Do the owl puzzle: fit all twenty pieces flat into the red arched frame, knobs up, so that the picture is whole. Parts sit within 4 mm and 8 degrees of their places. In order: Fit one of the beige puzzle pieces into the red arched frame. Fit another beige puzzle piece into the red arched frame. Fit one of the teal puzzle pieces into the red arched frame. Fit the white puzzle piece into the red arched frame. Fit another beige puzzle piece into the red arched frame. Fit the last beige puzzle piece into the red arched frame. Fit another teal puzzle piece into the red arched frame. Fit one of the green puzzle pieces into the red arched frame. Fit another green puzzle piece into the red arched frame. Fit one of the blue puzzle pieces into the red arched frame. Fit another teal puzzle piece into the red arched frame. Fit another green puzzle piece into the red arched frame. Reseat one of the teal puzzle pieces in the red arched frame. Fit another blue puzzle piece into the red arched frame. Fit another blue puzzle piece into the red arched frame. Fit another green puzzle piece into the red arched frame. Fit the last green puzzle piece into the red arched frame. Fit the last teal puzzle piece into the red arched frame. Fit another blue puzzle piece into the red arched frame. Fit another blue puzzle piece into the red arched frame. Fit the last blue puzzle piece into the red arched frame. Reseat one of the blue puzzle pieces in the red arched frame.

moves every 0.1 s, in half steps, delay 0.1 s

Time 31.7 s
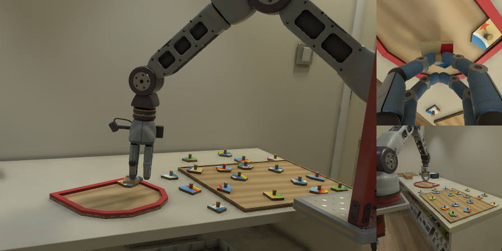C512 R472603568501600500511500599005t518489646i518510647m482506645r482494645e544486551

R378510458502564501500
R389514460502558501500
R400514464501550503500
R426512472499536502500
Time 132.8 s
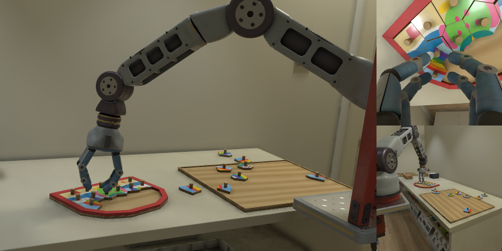C512 R453609553490599488597513523022t518481647i518520646m482519647r482480647e537496548

R497516498t500505500i500495500m500495500r500505500
R498510499t500505500i500495500m500495500r500505500
Rt500505500i500495500m500495500r500505500
Rt500505500i500495500m500494500r500505500
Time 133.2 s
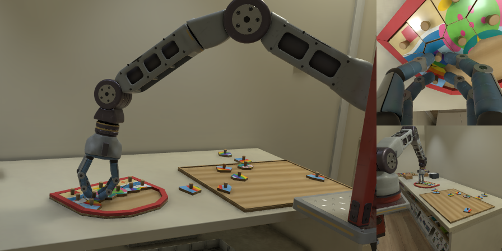C512 R453612553489599488597513523011t518487647i518514647m482514647r482486647e536498548

Rt500499500i500495500m500494500r500505500
Rt500499500i500500499m500494500r500505500
Rm500494500r500505500
Rt500502499i500498499m500498499
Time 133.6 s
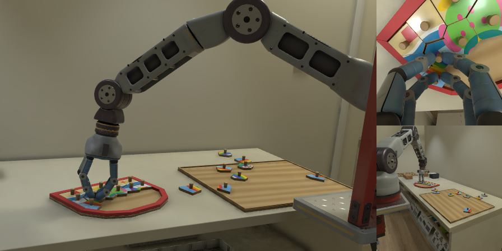C512 R453612553489599488597513523009t518487647i518512647m482507647r482492647e536497548

Rt500505498i500492498m500495497r500505497
R500498500t500509497i500487496m500490495r500510495
R499484502m500490495
R499470502501502498500t500508497r500509496
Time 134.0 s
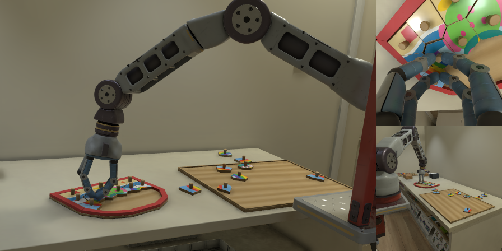C512 R453612553490599488597513523006t518488647i518510646m482506646r482494646e537497548

R498472499507502492500t500508496i500488495m500490495
R496486495514502488500r500510495
R494496494515500486500
R496496495514500488500t500509497i500487495m500489495
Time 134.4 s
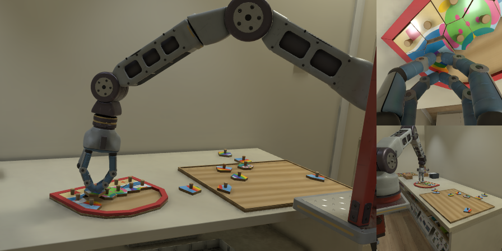C512 R452607553495600495597506522006t518488646i518510646m482505646r482494646e536498545

R498498496
R499498497504500498500i500486494r500511495
Rt500509496
hold
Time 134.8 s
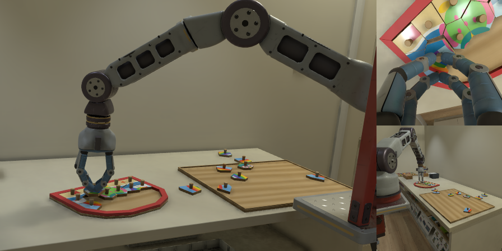C512 R452607552500600500597500522006t518489647i518510647m482505646r482494646e535500543

R500498500t500509496i500487494m500487494r500512494
R498496503491500499500t500507497i500490496m500486493r500514494
R500500500500500500500t500498502i500504503m500500501r500500501
Rt500501502i500500503m500499501r500502501
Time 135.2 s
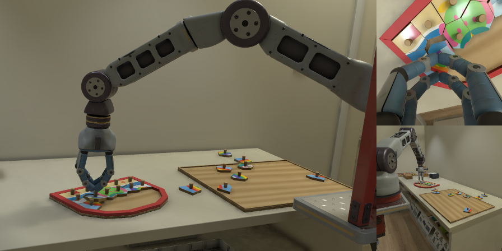C512 R452606553500600497597501522000t518493645i518504644m482505646r482494646e535500544

Rt500503501
Rt500501500i500499500m500498499r500502499
Rt500506497i500492496m500491496r500510496
Rt500509496i500487494m500486494r500514494
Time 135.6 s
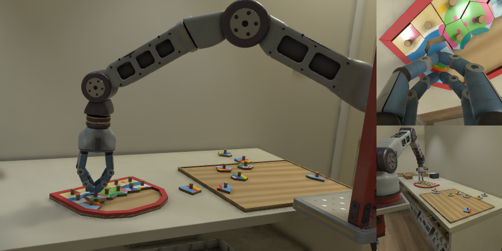C512 R452607552500600500597500522000t518492647i518506647m482506647r482493647e535500543

R502494501498490499500t500506497i500492496m500491496r500510496
R505486503497476501500t500495499i500504499m500503498r500497498
R508484507494456503500t500487500i500514500m500514499r500486499
R510492506492438502500t500486501i500517501m500516500r500484500
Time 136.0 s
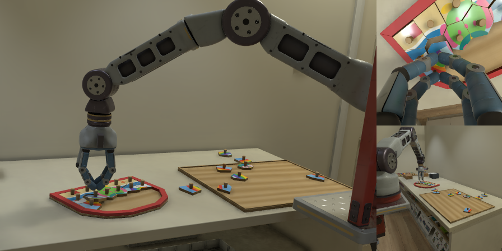C512 R453605553499600497592502539003t518489646i518508646m482509646r482491646e536498544

R514500508491426504500t500489501i500514501
R514500508490418506500
R513500510490420508500
R509502508490428508500
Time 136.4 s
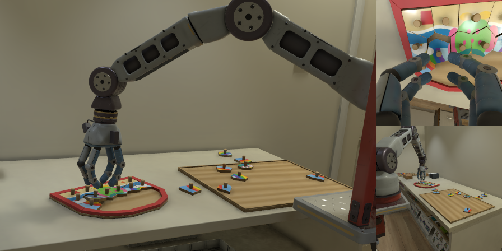C512 R456605555499600490558509581028t518478647i518522647m482522647r482478647e537496547

R509502505493444508500
R507502504494462506500
R503500502496478502500
R501500503
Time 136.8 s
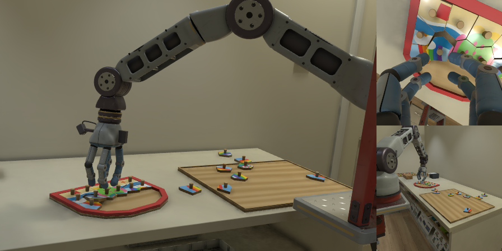C512 R457605555499599486530514594028t518478647i518522647m482522647r482478647e538495549

hold
hold
R499514497t500502500i500499500m500499500r500501500
R500526496t500505500i500495500m500495500r500505500
R500530496t500506500
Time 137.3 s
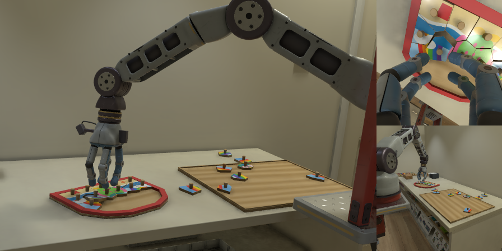C512 R457606555499599486529514595028t518478647i518522647m482522647r482478647e538496550

R499524497t500506500i500495500m500495500r500505500
R499518497t500506500i500495500m500494500r500505500
R500510500t500506500i500495500m500495500r500505500
R500504500t500506500i500495500m500494500r500505500
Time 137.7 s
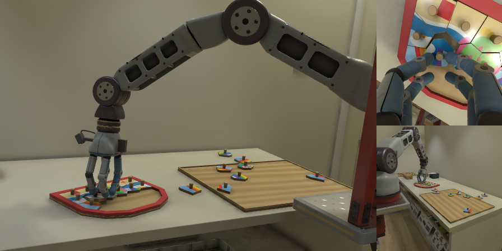C512 R457611555499599486529514595015t518485647i518517647m482516647r482484647e536499549

Rt500506500i500494500m500494500r500506500
Rt500501500i500499500m500494500r500506500
Rt500500499m500494500r500506500
Rm500494500r500506500
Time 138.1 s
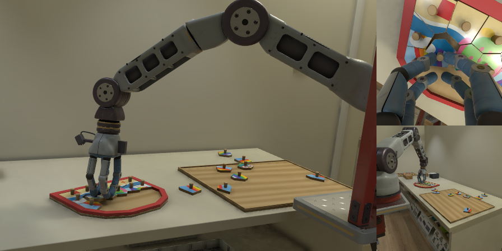C512 R457612555499599486529514595009t518489648i518514648m482509647r482491647e536499549

Rt500507498i500492497m500495498r500505498
Rt500511496i500486495m500491495r500509495
R500496500t500514495i500482493m500486492r500514492
R501482503r500513493
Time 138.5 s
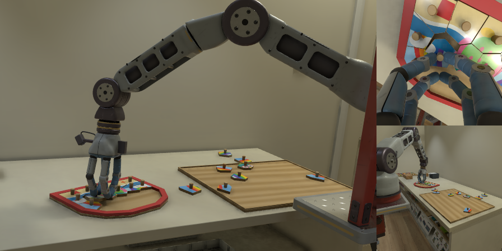C512 R457612555499599486529514595007t518491647i518514647m482506646r482494646e536499549

R501468505502500501500i500482492
R498474508509496501500
R492488505517490499500
R491496499520488498500
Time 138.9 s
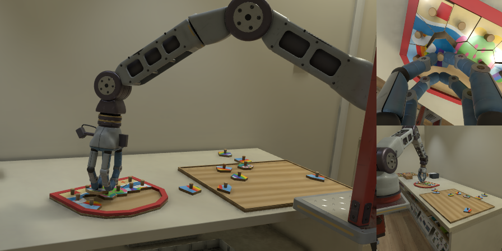C512 R457607556499599490528510596006t518491647i518513647m482505646r482494646e537496548

R494496499517490499500
R496498500510494499500
hold
R500500500
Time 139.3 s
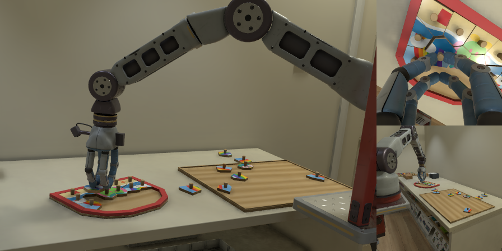C512 R456606556500600499522501598006t518491647i518513647m482505646r482494646e536497545

R501500498502500501500
hold
hold
R501512498499496502500
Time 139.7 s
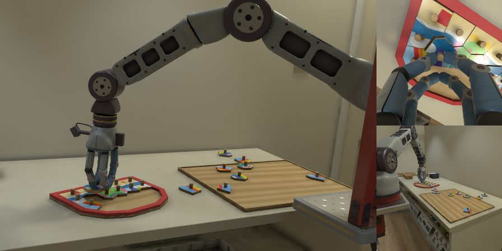C512 R456606556500600500521500598006t518491647i518513647m482505646r482494646e537496545

R502522497499492502500
R501524498
R498520499
R498516499
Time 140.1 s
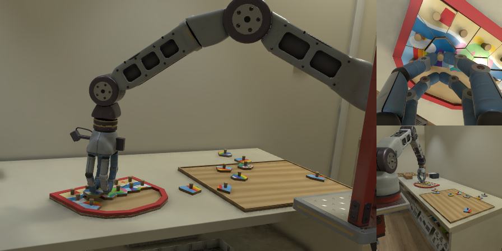C512 R456610556499600500518500598006t518491647i518513647m482505646r482494646e536498545

R500514500
R500508500
R498506503
hold
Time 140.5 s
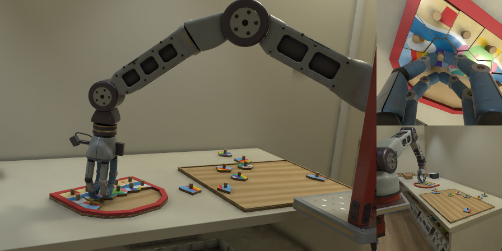C512 R456613556499600500518500598006t518491647i518513647m482505646r482494646e535500545

hold
hold
R500502500t500509496i500486494m500491495r500509495
R501502498t500503499i500495499m500497499r500503499
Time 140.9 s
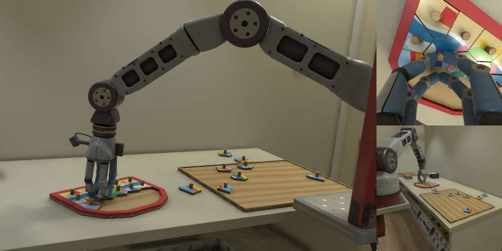C512 R455613556499600500518500598006t518491647i518513647m482505646r482494646e535500545

Rt500499500i500501500m500501500r500499500
hold
Rt500499500m500501500
R500498500i500501500r500499500
R500484500t500497500i500503500m500503500r500497500
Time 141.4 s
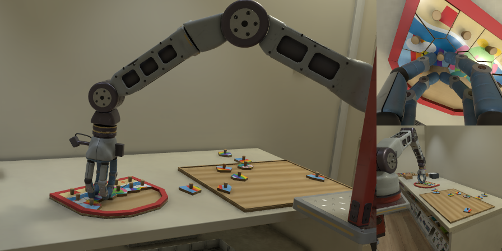C512 R455613556499600500518500598010t518489648i518515648m482507646r482492646e535500545

R503466502t500493499i500506499m500508500r500493500
R517454515502498501500t500491499i500508499m500511500r500489500
R535456532500496500500t500491499i500508499m500512500r500488500
R553472557500494500500t500495500i500505500
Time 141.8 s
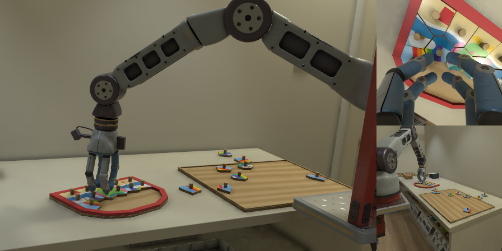C512 R458606558499600500517500599024t518482647i518521647m482515646r482485646e539492546

R568490577500492500500i500501500
R582500593500490500500i500498500
R590500599500490500500
R592500601499490497500
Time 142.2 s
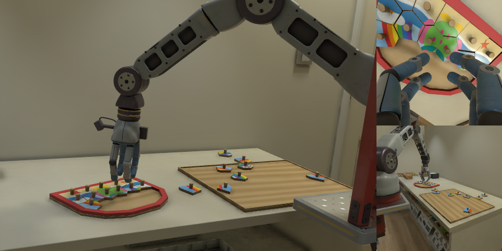C512 R473604574498600500511500599029t518478647i518523647m482521646r482478646e547483556

R591500598499490497500
R588502598501490498500
R589502597501490498500
R590502599501490498500
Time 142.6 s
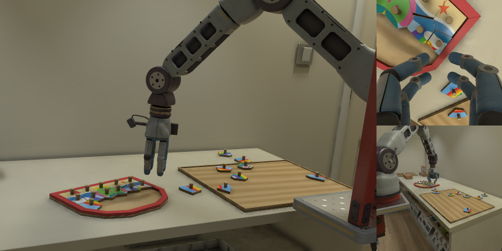C512 R489604592499600500505500600028t518478647i518522646m482522646r482478646e554478565

R591500602501490498500
R592496603501490498500
R592496603501490498500
R591496602500490500500
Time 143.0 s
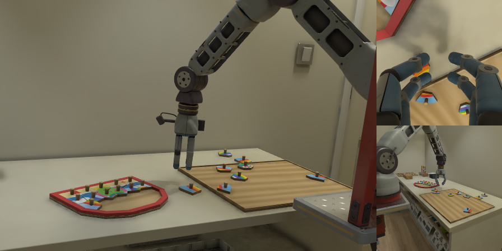C512 R509604613499600500497500600028t518478647i518522646m482522646r482478646e564474577

R589498601500490500500
R589500601501490498500
R585502599501490498500
R579506591501492498500
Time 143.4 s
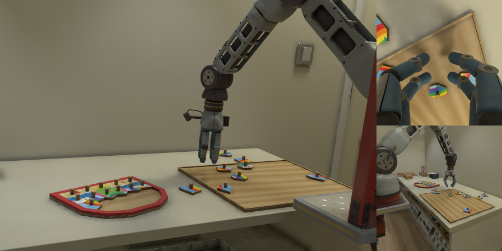C512 R530603637500600499489500599028t518478647i518522646m482522646r482478646e577474591

R568508577501494498500
R552508554501494498500
R537508531
R520504514
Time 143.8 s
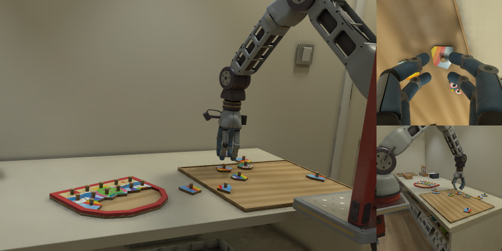C512 R543605651500600499484501599028t518478647i518522646m482522646r482478646e583476598

hold
hold
hold
R500518500t500502500i500499500m500499500r500501500
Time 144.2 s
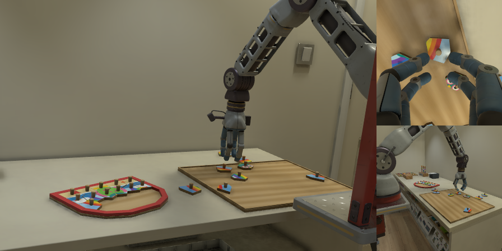C512 R545605652500600500484500599028t518478647i518522646m482522646r482478646e583476598

R500534500t500506500i500495500m500496500r500504500
R500538500
R501526498t500506500i500495500m500496500r500504500
R500518500t500506500i500495500m500496500r500504500
